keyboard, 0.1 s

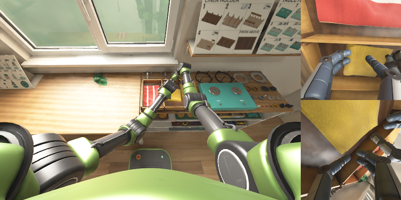R 154 732 602, -58 74 -32, -31 -57 -76, 14, tips 0 -9 145, 12 21 147, -12 21 147. L 152 721 481, 11 99 0, 4 -1 100, 36, tips 0 45 146, 12 -8 147, -12 -8 147. Base. Head 0 58. Camera 1559, 0 85 53, 100 0 0

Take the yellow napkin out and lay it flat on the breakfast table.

R> x1
